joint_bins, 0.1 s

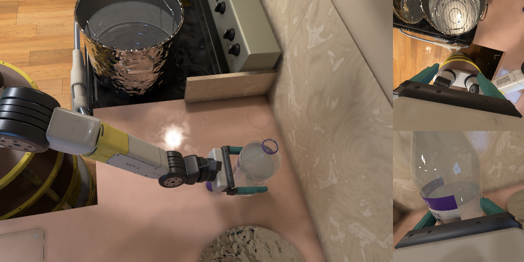R joints 14 50 -4 81 -23 -30 12, 923 -353 87, 97 -7 -25, -7 -100 0, 104. L joints -7 -7 21 76 -6 114 26, 346 78 463, 0 0 -100, 0 -100 0, 110. Camera 607 -600 883, 18 44 -88, 98 -19 10

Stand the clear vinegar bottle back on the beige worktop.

128 128 128 127 127 130 128 255 128 128 128 128 128 128 128 255
